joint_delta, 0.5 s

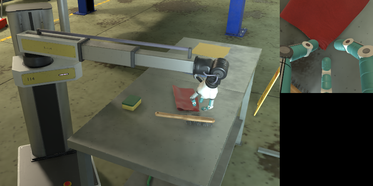R joints -50 244 250 17 -108 -26, 545 706 42, -41 -6 -91, 16 98 -14, 33, tips 0 -24 147, 21 12 147, -21 13 146. Torso joints 637. Camera 1637 34 792, -83 28 -48, 32 95 0

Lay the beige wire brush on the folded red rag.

R500500500500500500501t500500500i500500500m500500500 T516
